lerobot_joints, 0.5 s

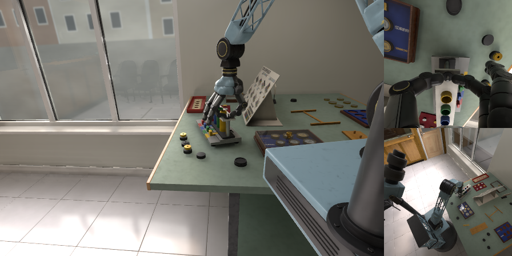R joints -6 29 15 113 -10 39 -68, 625 193 129, 0 2 -100, -8 100 2, 15, tips 0 -21 158, 30 94 177, 0 17 161, -30 95 176. Torso joints 529. Base. Camera -233 431 441, 92 -9 -38, -11 -99 -5
{"j1.pos": -6.4, "j2.pos": 28.8, "j3.pos": 14.8, "j4.pos": 113.1, "j5.pos": -9.6, "j6.pos": 38.8, "j7.pos": -67.9, "grip.pos": 10, "thumb_x.pos": 0.0, "thumb_y.pos": -20.8, "thumb_z.pos": 157.7, "index_x.pos": 30.3, "index_y.pos": 94.1, "index_z.pos": 176.6, "middle_x.pos": 0.0, "middle_y.pos": 17.5, "middle_z.pos": 160.5, "ring_x.pos": -30.3, "ring_y.pos": 95.4, "ring_z.pos": 175.6, "t1.pos": 528.5, "forward.pos": 0.0, "left.pos": 0.0, "turn_left.pos": 0.0}

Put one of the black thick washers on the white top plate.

{"j1.pos": -6.2, "j2.pos": 28.9, "j3.pos": 15.0, "j4.pos": 113.2, "j5.pos": -9.8, "j6.pos": 38.7, "j7.pos": -68.6, "grip.pos": 10, "thumb_x.pos": 0.0, "thumb_y.pos": -21.9, "thumb_z.pos": 157.7, "index_x.pos": 30.3, "index_y.pos": 94.0, "index_z.pos": 176.6, "middle_x.pos": 0.0, "middle_y.pos": 18.5, "middle_z.pos": 160.5, "ring_x.pos": -30.3, "ring_y.pos": 95.5, "ring_z.pos": 175.6, "t1.pos": 528.6, "forward.pos": 0.0, "left.pos": 0.0, "turn_left.pos": 0.0}
